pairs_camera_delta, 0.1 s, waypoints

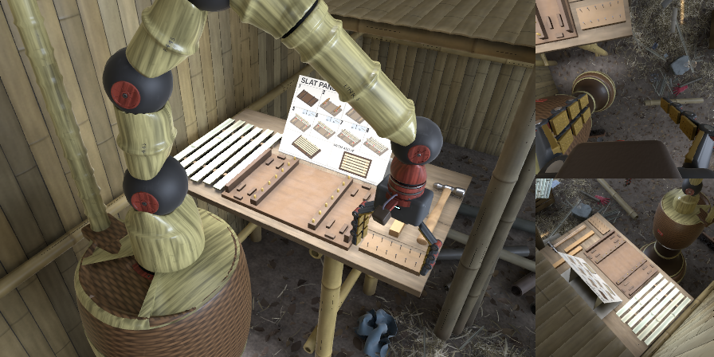R 252 158 878, 2 79 61, 76 38 -52, 132. Base. Camera 1713, -2 -80 -61

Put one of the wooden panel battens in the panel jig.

position x=+6 y=+0 z=+3 rotation rx=-0.1 ry=-0.1 rz=+0.2 | base forward=+64 left=-39 turn_left=+4.3
